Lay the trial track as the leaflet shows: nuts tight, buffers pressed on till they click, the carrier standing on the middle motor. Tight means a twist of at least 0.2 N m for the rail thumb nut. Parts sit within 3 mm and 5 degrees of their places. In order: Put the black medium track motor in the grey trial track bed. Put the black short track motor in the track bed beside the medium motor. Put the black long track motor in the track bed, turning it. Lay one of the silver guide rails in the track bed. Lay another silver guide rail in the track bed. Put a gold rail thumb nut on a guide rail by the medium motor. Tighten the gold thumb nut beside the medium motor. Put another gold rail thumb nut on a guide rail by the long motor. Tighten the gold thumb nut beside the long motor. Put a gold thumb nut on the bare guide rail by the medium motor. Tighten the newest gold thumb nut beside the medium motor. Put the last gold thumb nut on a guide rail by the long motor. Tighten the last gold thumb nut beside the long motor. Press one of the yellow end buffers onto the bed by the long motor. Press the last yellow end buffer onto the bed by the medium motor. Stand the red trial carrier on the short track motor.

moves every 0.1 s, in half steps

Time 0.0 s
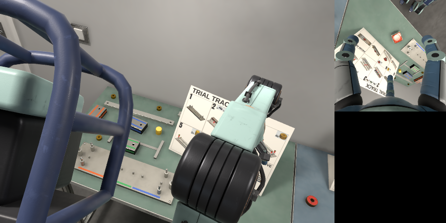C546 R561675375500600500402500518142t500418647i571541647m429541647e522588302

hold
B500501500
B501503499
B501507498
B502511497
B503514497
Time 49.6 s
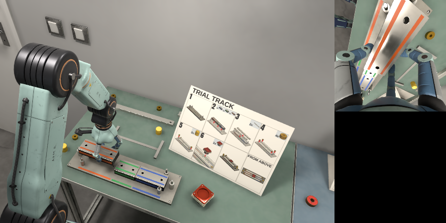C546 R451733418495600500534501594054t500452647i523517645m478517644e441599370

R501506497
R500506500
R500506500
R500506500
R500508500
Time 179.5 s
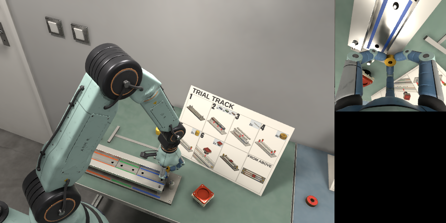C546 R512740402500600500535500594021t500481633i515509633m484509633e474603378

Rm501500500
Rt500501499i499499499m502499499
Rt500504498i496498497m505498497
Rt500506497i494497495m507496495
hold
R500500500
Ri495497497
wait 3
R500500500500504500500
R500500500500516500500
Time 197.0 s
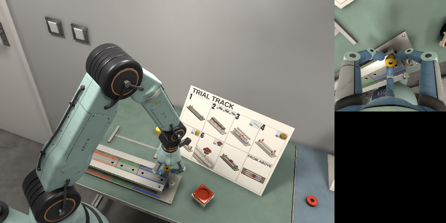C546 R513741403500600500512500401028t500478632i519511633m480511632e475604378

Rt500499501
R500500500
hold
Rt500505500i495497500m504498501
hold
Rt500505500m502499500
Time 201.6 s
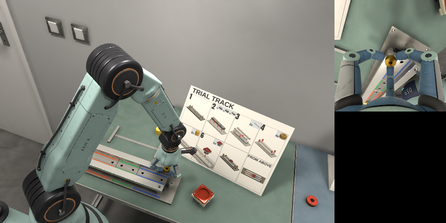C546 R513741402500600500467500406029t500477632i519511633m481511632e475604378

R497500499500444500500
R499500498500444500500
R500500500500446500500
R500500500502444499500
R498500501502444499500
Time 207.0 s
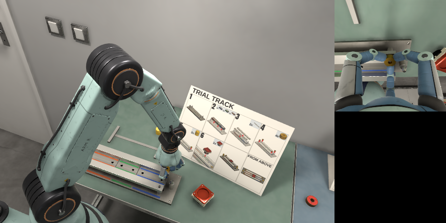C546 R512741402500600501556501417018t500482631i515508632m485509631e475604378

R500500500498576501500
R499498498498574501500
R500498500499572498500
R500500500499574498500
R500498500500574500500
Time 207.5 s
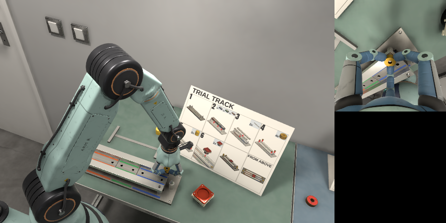C546 R512741402500600500489500401018t500482631i515508632m485509631e475604378

R500498500500574500500
R500500500500562500500
R500498500500534500500
hold
hold
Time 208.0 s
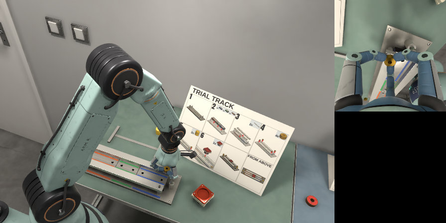C546 R512741402500600500449500414018t500482631i515508632m485509631e475604378

R500500500500500500500t500504498i492498496m506495496
Rt500502499i497499498m503498498
Rt500499500i501500500m499500500
Rt500497500i503501500m498501500
Rt500496500i503502500m497502500
hold
Rt500499500i502502500
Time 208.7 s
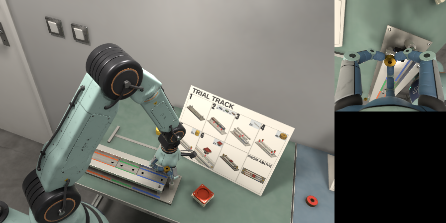C546 R512741402500600500449500414026t500478632i518509632m482511632e475604378

hold
hold
hold
R500500500500490500500
R500500500500466500500
R500500500500448500500
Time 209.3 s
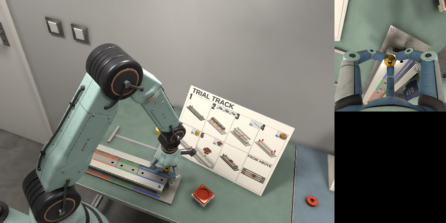C546 R512741402500600500464500407027t500478632i519510632m482511632e475604378

R500500500500440500500
R500500500500438500500
R498500501500438500500m499500500
R498500501500440500500t500499501m499500501
R500500500502438499500i501501501
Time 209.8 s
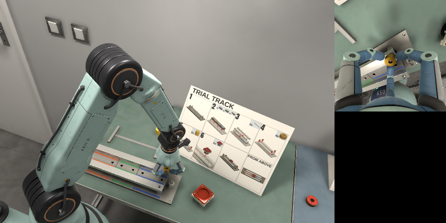C546 R512741402500600500521500402028t500478632i519510632m481511632e475603378

R502500499502440499500
R500500500500440500500
R500500500500438500500
R501500502500440500500
R500500500500440500500
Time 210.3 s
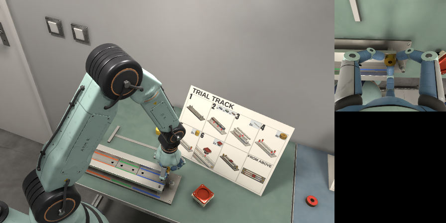C546 R512741402500600501571500430029t500477632i520512633m481511633e475603378

R500502500500438500500
R500502500500438500500
R498500501500438500500
R498500501500440500500
R500500500500438500500
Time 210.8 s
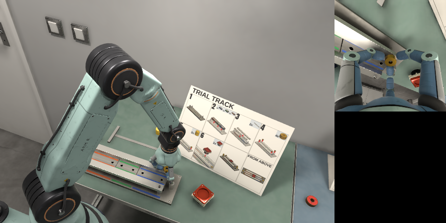C546 R512741402500600501598501480030t500478632i520512633m480511633e475603378

R502500499500438500500
R502502499500440500500
R500502500500438500500
R500500500500438500500
R500500500500438500500
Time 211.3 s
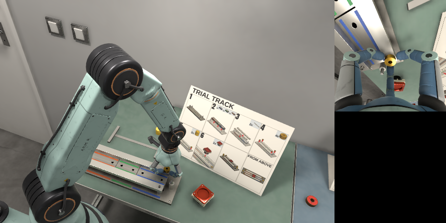C546 R512741402499600500593501538030t500478632i520512633m480511633e475604378

R500500500500438500500
R500500500500440500500
R500500500500440500500
R500500500500438500500
R500500500500448500500
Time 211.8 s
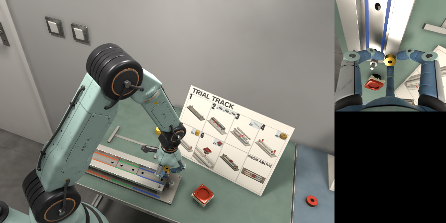C546 R512741402499600500557500582030t500477633i520513633m481511633e475604378

R500502500500472500500i499498499
hold
Ri500496499
hold
R497500497i500495499
hold
Ri500494499
hold
Ri500493499
hold
Rt500505500i500496499m505497500
R499500498i500498500
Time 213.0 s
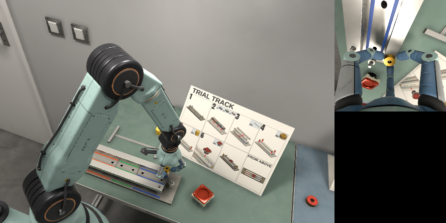C546 R512741403499600500551500586029t500478633i520514633m481511633e475604378

Rt500502500
Rt500501498i497496498m503498498
Rt500504497i494494496m506497495
Rt500506496i490492494m509495493
Rt500507496i490492494
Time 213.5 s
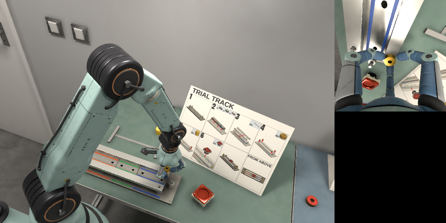C546 R512741402499600500551500586026t500479633i518514633m483510633e475604378

hold
hold
R500498500
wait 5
R500500500500512500500
R500500500500542500500
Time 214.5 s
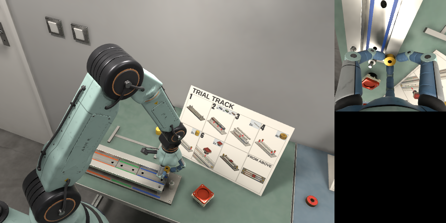C546 R513741402499600500554501584025t500479633i516514633m484509632e475604378

R500500500500568500500
R498500501500580500500
R498500501500580500500m503496497
R500500500500582500500
R500500504500478500500i490495494m501496499
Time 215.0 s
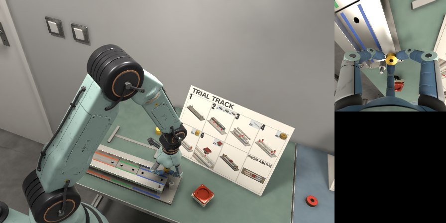C546 R513741401499600500595501531024t500478634i522511633m489508629e475604378

hold
Rt500508495i489494493m502500500
Ri492492493m504501499
hold
R500500500500500500500t500504497i495495496m503501499
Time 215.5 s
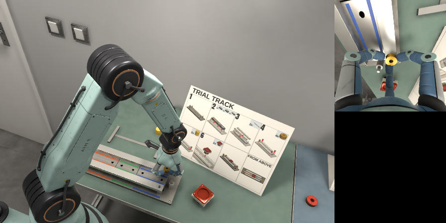C546 R513741401499600500585501553023t500479633i517514633m486505630e475604378

Rt500501500i499499500m501500500
Rt500498500i502501500m498500500
Rt500497500m497500500
Ri502501500m498501500
Ri500500501
Ri500499500m498501500
Rt500501500i500498500m497503501
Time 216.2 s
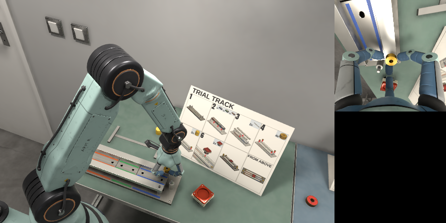C546 R513741402499600500585501553028t500476633i519515633m483506630e475604378

Ri501497500m497504502
Ri501497500
hold
Rm499501501
R500500500500490500500
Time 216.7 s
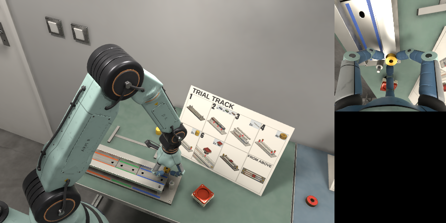C546 R513741402499600500584501554030t500477633i520512633m480510632e475604378

R499500503500466500500
R499500503500446500500i500499499m500501500
R499500503500440500500
R498500501500438500500i499499499
R497500499500438500500
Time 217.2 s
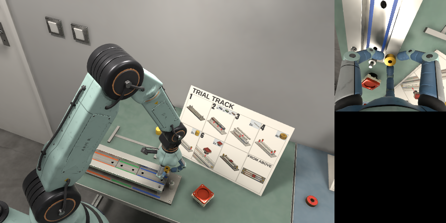C546 R513741402499600500548501588031t500477633i519515633m480511632e475604378

R497500499500438500500i499496499
R497500499500438500500i500495499
R497500497500438500500i500495499
R499500498500518500500i501493499
Rt500501499i502491499
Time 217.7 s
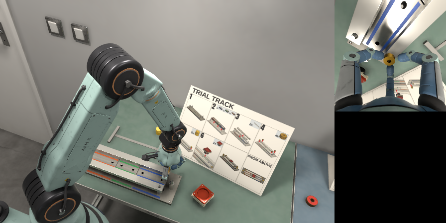C546 R513741403499600500527501596031t500477633i518516633m480511632e475604379

Ri501492499
Ri501491498
hold
R499500496500508500500i501490498
R499500496500522500500i501490498
R497500497500534500500i502489498
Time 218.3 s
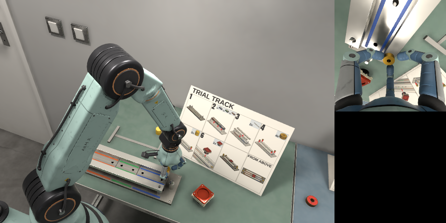C546 R513741403499600500535500594031t500477633i519514633m480511632e475604379

R496500495500538500500
R496500495498540501500i501490497
R497500497499540503500i500491497
R497500497501534502500t500502500
R499498498i498493497
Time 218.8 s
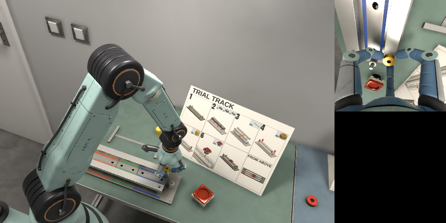C546 R513741403499600500565501576031t500476633i522509633m480511632e475604378

R499498498500506500500t500503499
Ri497494497
hold
Rt500502499i497500499m504498500
Rt500501499i498502499
